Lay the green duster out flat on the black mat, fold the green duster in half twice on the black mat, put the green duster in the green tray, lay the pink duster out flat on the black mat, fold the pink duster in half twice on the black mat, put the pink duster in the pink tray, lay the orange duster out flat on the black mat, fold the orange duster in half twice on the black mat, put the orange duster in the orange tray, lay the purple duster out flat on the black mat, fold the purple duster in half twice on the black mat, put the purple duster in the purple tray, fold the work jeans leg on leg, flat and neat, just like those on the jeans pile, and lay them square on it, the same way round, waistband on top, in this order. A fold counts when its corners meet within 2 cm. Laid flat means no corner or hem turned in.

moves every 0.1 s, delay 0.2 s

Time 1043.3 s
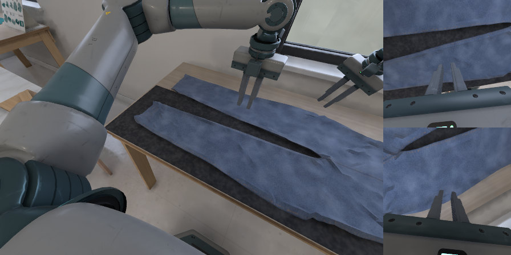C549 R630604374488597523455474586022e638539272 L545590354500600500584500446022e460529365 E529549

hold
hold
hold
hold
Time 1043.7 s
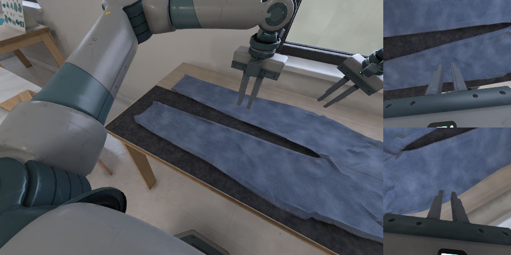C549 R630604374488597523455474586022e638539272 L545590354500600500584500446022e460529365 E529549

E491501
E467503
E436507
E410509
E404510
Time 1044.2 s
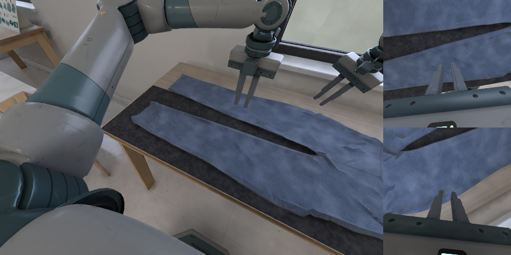C550 R619604383486597522449474582022e634539282 L536590357500600500588500452022e450529362 E525549

E419508
hold
hold
hold
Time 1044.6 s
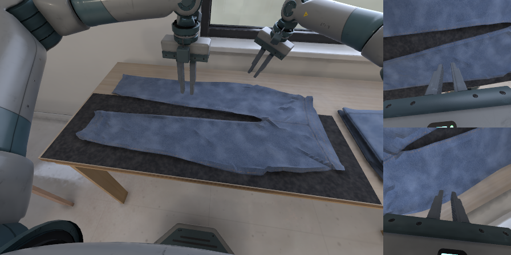C552 R554603416479597515423474558022e606538328 L486589361500600500599500488022e405528335 E503551

hold
hold
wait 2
R507494495499504500522 L492500496501497499528
R515490490498509499500 L483502493502493498500
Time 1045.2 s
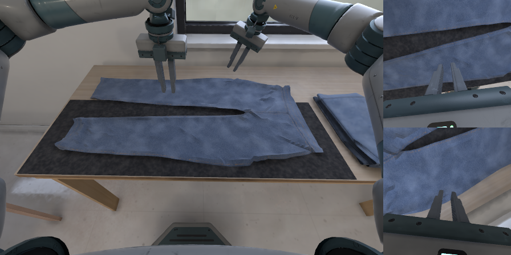C552 R545603419479597514420474554022e601538333 L480589360500600500600500493022e400528330 E500552

R525484486497515499500 L473504489503489497500
R531480482496519499500 L466506487504486496500
R536480478496522499500 L462507485504484496500
R539482474495523499500 L461508484504483495500
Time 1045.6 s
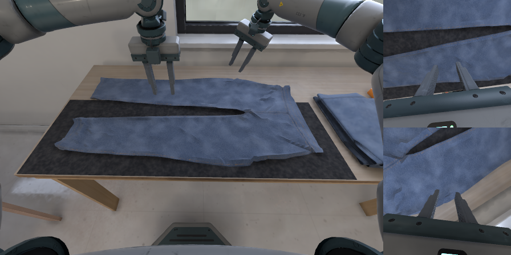C552 R551599416481597514427477565044e606535330 L473590358503600503600497503050e392529326 E500552

R539484473495523498500 L462508484504482495500e456508473
R540486472495523498500 L462507485504482495500
R539487471495523498500 L461506484504482495500
R539489469495523499500 L460506484504483495500
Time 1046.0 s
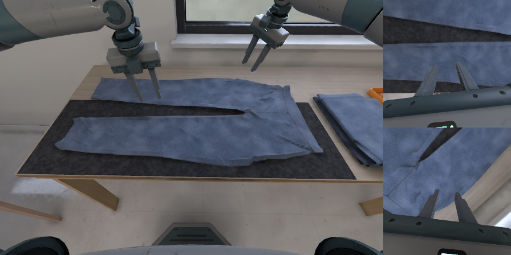C552 R564594408486598514446481582044e616531324 L461593353507599509597491521050e377532318 E500552

R537490468495523499500 L459508483504483496500
R535492467495523499500 L460508483504483496500
R534493465495523498500 L460509483504482496500
R533495464495523498500e522492478 L460508484504482495500
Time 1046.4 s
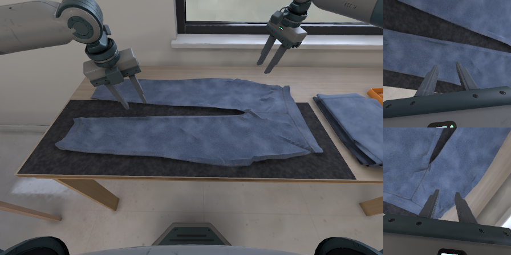C552 R576591399491599512468486594044e626529316 L448596349510598515591485539050e363536306 E500552

R531495463494523498500 L460509484504482495500e466511457
R530495463494523499500 L461508484504483495500
R529495462495523499500 L460508484504483496500
R529497461495523499500 L460509484504483495500
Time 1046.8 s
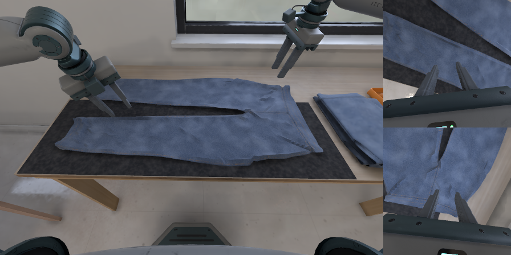C552 R586590388495600508492492599044e634526309 L436598344512597522581478555050e352539292 E500552

R529497460495523498500 L459509484504482496500
R528497459495523498500 L459508484504482495500
R527498457496521498500 L460507484504482495500
R527500456498517499500 L460508483504482495500
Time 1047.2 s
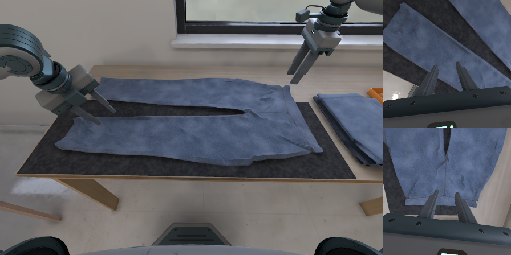C552 R596589376498600504517496598044e642525300 L423601339512595529568471568050e343543276 E500552

R528505454504508498500 L456509482504480495500
R529509453511499498500 L452509481505479495500
R528514450516493497500e540524431 L450509482505479495500
R525519448517490497500 L451509482505479495500
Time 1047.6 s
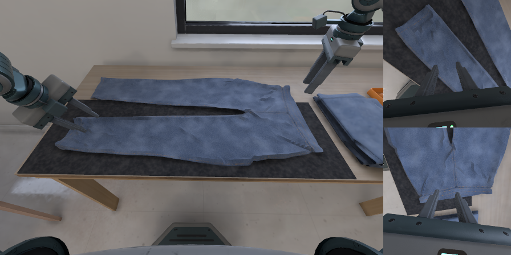C552 R605590363501600507530493595044e652529287 L409604334511593535550464579050e336548257 E500552

R522523446517489497500 L453509483505480495500
R520526445516488497500 L455509484505481495500
R519529446516489497500 L457508484505481496500
R518530447515489497500 L458507483504482496500
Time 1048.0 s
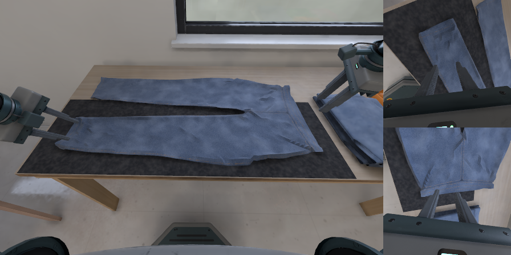C552 R613596347502596526518474595044e664540262 L394607329507590542529457586050e333551237 E500552

R517531447515490497500 L459507483504482496500
R516530449514490497500 L460508485504483496500
R513525456512492498500 L466508488504486497500
R510519465509494498500 L474506491503490497500
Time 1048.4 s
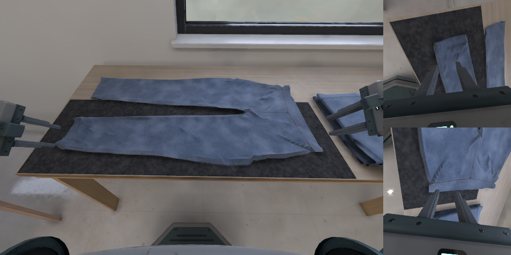C552 R618606331501591542506458590044e668555234 L381610324503588548510452587050e334551220 E500552

R506511479e493515460 L485504494502494498500e503506484
R503505489e496512479
hold
hold
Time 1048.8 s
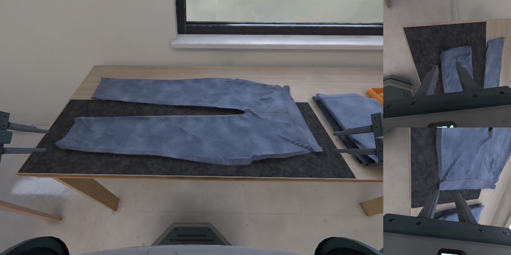C552 R621611323500587550501450587044e666562217 L375611322501587550501450587050e335553214 E500552

L500499499
hold
hold
hold
hold
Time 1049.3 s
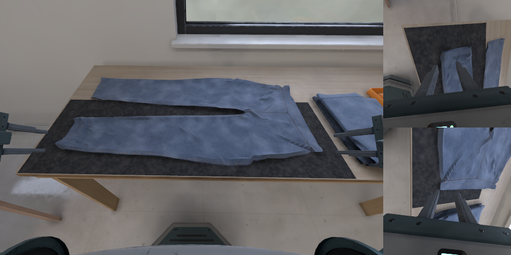C552 R621611322500587549501451587044e666563216 L375612322501587550501450587050e336553213 E500552

R501500500 L501499499
hold
hold
R501500499
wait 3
R500505503498500500496 L499505503
R499511507495500500500 L498510507499500500500
R500519513491500500500 L496518511498500500500
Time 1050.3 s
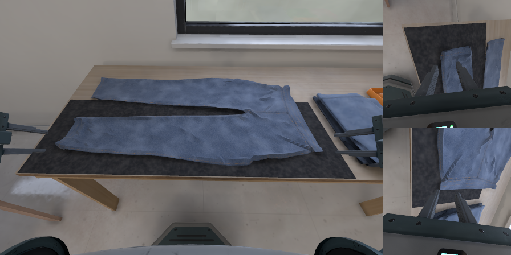C552 R622612323500587549501451587040e666563217 L375612322501586550501450586050e335553213 E500552

R500526516488500501500 L495524514
R500531517486500501500 L495529515498500501500
R500534515486500500500 L496532515498500500500
R500536510488500500500 L498533513
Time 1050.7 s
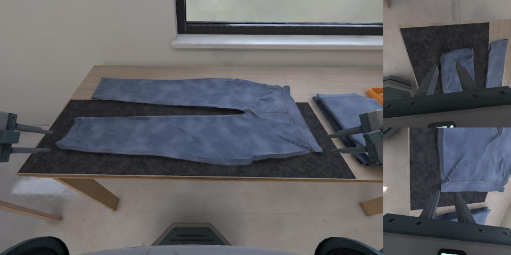C552 R621619327500592539501461592040e667557229 L374619326501588548501452588050e334552219 E500552

R501535507491500500500 L499533511499500500500
R501530503 L500527508
R500522501 L500520505
R500513499499500500500 L500512502
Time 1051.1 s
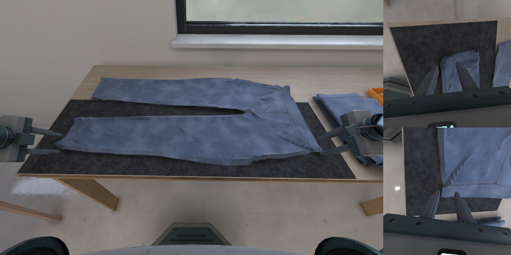C552 R622631330500596528501472596040e668553240 L373629330501588547501453588050e334552225 E500552

hold
hold
hold
hold
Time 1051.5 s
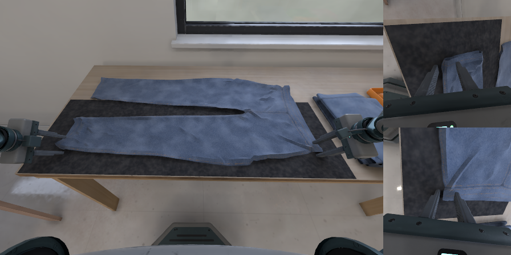C552 R621634330500596527501473596040e668553242 L373632331501588547501453588049e333552227 E500552

R499500502499500500492 L500501504500500500493
R499500504 L499501508
R499500504498500500500
hold
hold
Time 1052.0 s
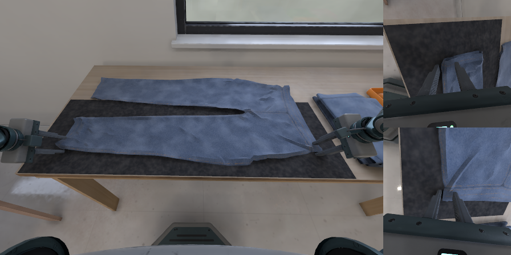C552 R621634331500597526501474597032e668553244 L373632332501588547501453588042e333552229 E500552

L500500500
hold
hold
hold
hold
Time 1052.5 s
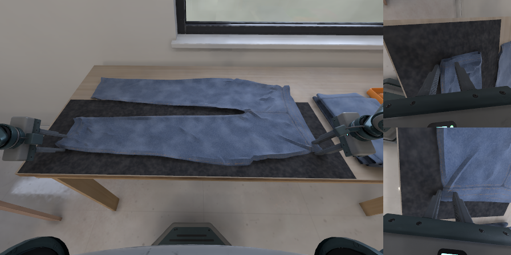C552 R621634332500597525501475597032e667553244 L373632333500588547501453588042e333552229 E500552

R500501501499500500488 L500502500498500500484
R500501501497500500500 L500504500497500500500
R500501501 L500504501497500500500
L500502500
R500500500499500500500
hold
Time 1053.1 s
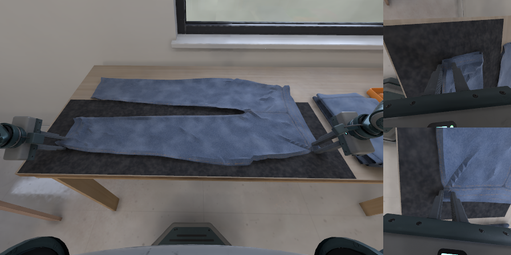C552 R621635332500597523501477597020e667552246 L373633333500590544501456590026e333552231 E500552

hold
hold
hold
hold
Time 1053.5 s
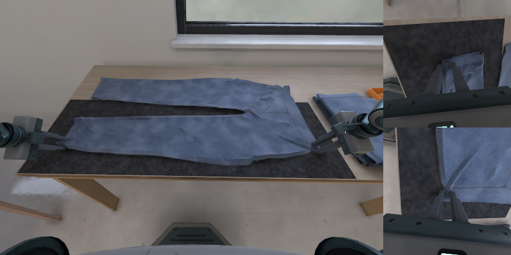C552 R621635332500598522501478598020e667552247 L373633333500590544501456590026e333552232 E500552

R500500499499500500490 L501502500498500500490
L501503500496500500490
R500500500498500500500 L501503500496500500490
R500500500 L500501499498500500495
hold
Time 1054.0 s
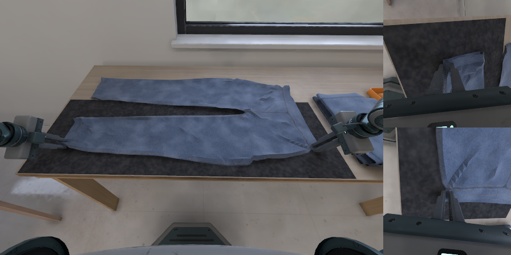C552 R621635332500598521501479598010e667552248 L373634334500591542501458591014e333553234 E500552

hold
hold
hold
R500500499500500500495 L500501500500500500494
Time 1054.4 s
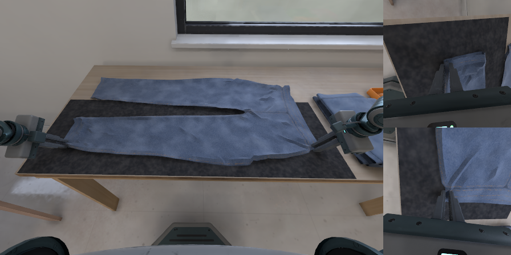C552 R621635332500598520501480598010e667552248 L373634333500591541501459591011e333553234 E500552

R501500499500500500495 L500501500500500500494
L500501500
hold
hold
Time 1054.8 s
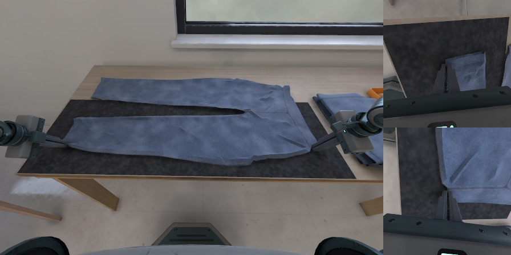C552 R621635332500598520501480598003e667552248 L373635334501591541501459591003e333553234 E500552

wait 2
R501493501 L500491501499500500500
R501486502 L501481503498500500500
R500476505 L501469507497500500500
R499470506499500500500 L500462510496499500500
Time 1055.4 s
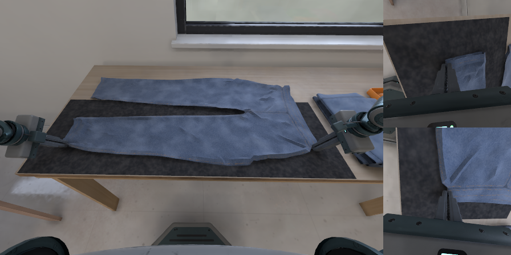C552 R622634332500598520501480598003e667551248 L373633334501592540501460592003e333552234 E500552

R500467508 L500459511495500500500
R501466508498500500500 L500457512495500500500
R502467509e498489511 L500456513494500500500
R502467510498500500500 L499455514494500501500
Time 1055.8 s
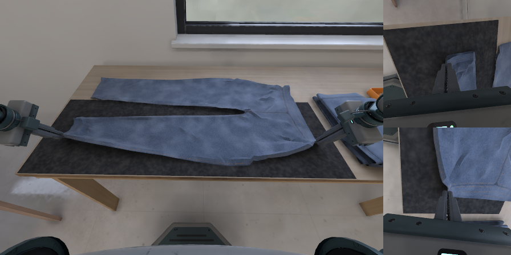C552 R621624335500598519501481598003e667550249 L373621337501593536501464593003e333551238 E500552

R501468513497500500500 L500457515493500501500
R501469515496500500500 L500459517492500501500
R501469517495500499500e493482528 L501460519490500500500
R501470519495500499500e496486521 L501459521490500500500e510484547
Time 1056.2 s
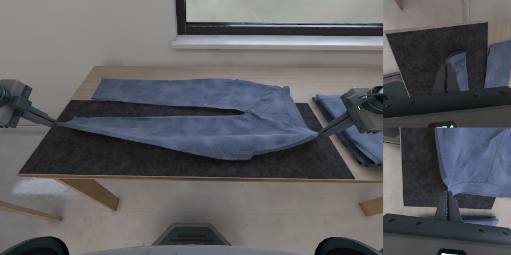C552 R622616339499599516501484599003e666547254 L373609342500596529501471596003e334550248 E500552

R501472521494500499500e491479532 L502459523490500500500
R502474523494500499500 L501459526490500501500
R502476524494500499500 L501459529490500501500
R502478525494500500500 L501465529490499501500
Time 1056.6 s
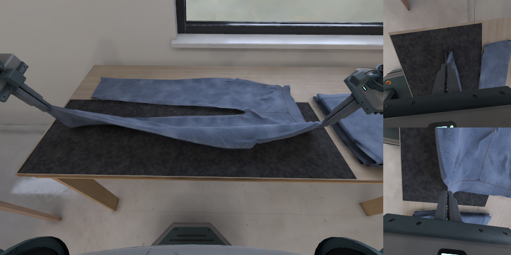C552 R622606345499600510501490600003e664541263 L374596350501598518501482598003e337544261 E500552

R502482522495500500500 L501472525492499501500
R502487517 L501479519494500501500
R501492509498500499500
L500493505
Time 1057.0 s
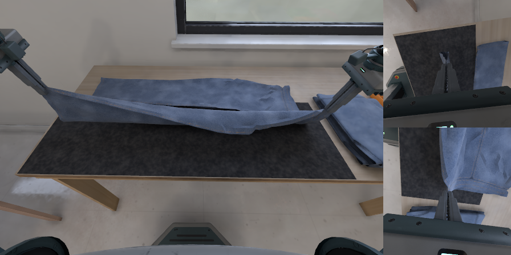C552 R622601352499600504500496600003e660536272 L374587358501600508501492600003e342538275 E500552

hold
hold
hold
hold
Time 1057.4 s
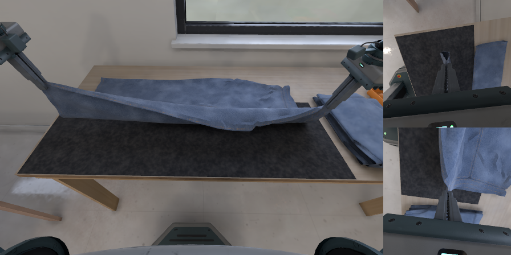C552 R622600353499600503500497600003e659535273 L374585360500600507501493600003e344537277 E500552

hold
hold
R501499499
hold
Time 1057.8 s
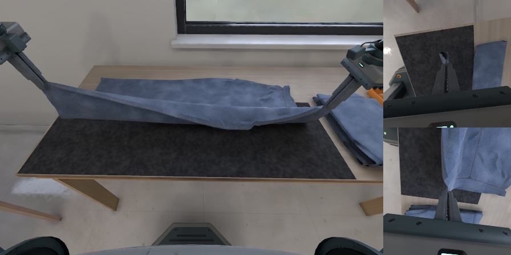C552 R622600354500600503500497600003e659535274 L374585360500600507501493600003e344537277 E500552

hold
hold
hold
hold
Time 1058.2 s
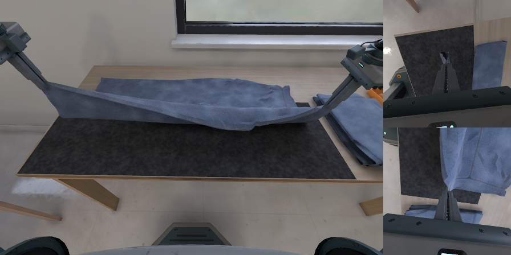C552 R622600354500600503500497600003e659535274 L374585360500600507501493600003e344537277 E500552

hold
hold
hold
hold
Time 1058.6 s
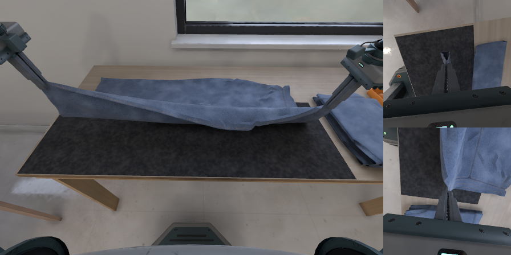C552 R622600354500600503500497600003e659535274 L374585360500600507501493600003e344537277 E500552

hold
hold
hold
hold
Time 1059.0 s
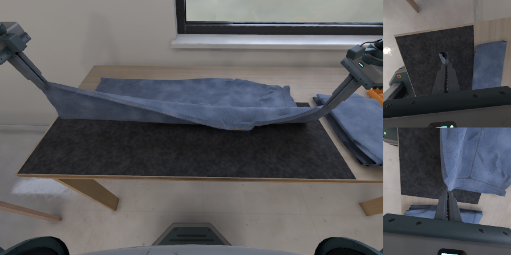C552 R622600354500600503500497600003e659535274 L374585360500600507501493600003e344537277 E500552

hold
hold
hold
hold
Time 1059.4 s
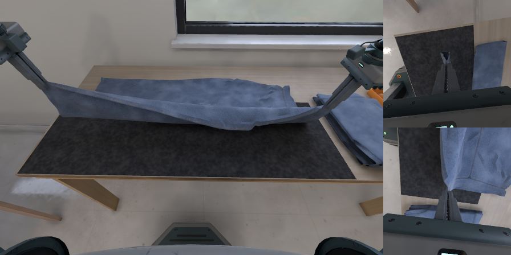C552 R622600354500600503500497600003e659535274 L374585360500600507501493600003e344537277 E500552

hold
hold
hold
hold
hold
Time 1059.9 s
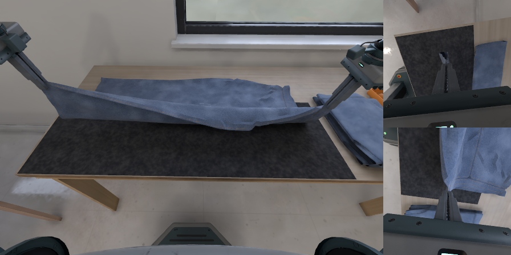C552 R622600354500600503500497600003e659535274 L374585360500600507501493600003e344537277 E500552

hold
hold
B501500500
B507500500
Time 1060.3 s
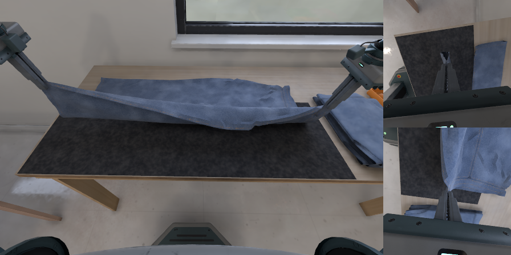C552 R622600354500600503500497600003e659535274 L374585360500600507501493600003e344537277 E500552

B518500499
B530500499
L500502503 B541500499
B548500498
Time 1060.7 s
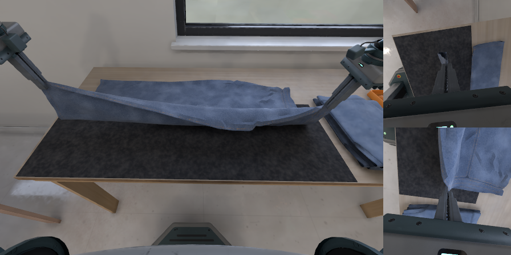C552 R622600355500600503500497600003e659535276 L374585361500600507501493600003e344537279 E500552

B550499498
B549499498
B544500499
B535500499
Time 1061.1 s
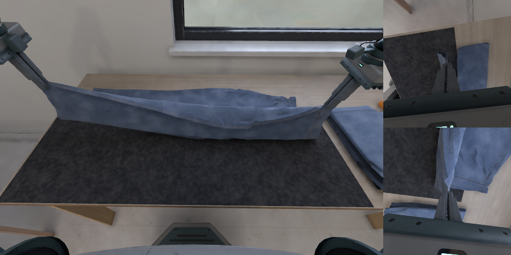C552 R622600354500600503500497600003e659535273 L374586360500600507501493600003e344537277 E500552

B524500499
B511500499
hold
hold
